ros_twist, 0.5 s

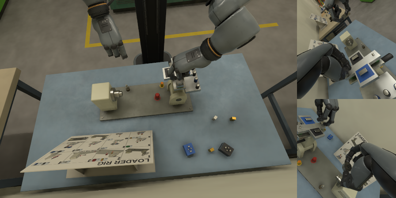R 496 -170 321, 0 0 -100, 97 26 0, 10, tips 17 28 108, 25 62 109, 6 45 64, -14 43 56. L 594 51 291, -2 3 -100, 1 100 3, 0, tips 15 -51 117, 24 -49 120, 6 -72 126, -14 -43 56. Base. Camera 881 -75 752, -40 -1 -92, 10 99 -5

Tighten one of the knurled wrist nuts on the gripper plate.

right_twist: {linear: {x: 0.000, y: 0.000, z: 0.000}, angular: {x: 0.00, y: 0.00, z: 0.00}}
right_gripper: {position: 0.000}
right_thumb: {thumb_x: 0.000, thumb_y: 0.000, thumb_z: 0.000}
right_index: {index_x: 0.000, index_y: 0.000, index_z: 0.000}
right_middle: {middle_x: 0.000, middle_y: 0.000, middle_z: 0.000}
right_ring: {ring_x: 0.000, ring_y: 0.000, ring_z: 0.000}
left_twist: {linear: {x: 0.005, y: -0.004, z: 0.017}, angular: {x: 0.00, y: 0.00, z: 0.00}}
left_gripper: {position: 0.065}
left_thumb: {thumb_x: 0.002, thumb_y: 0.084, thumb_z: 0.012}
left_index: {index_x: 0.007, index_y: -0.072, index_z: 0.007}
left_middle: {middle_x: 0.000, middle_y: -0.042, middle_z: -0.002}
left_ring: {ring_x: 0.000, ring_y: 0.007, ring_z: 0.019}
cmd_vel: {linear: {x: 0.000, y: 0.000}, angular: {z: 0.000}}
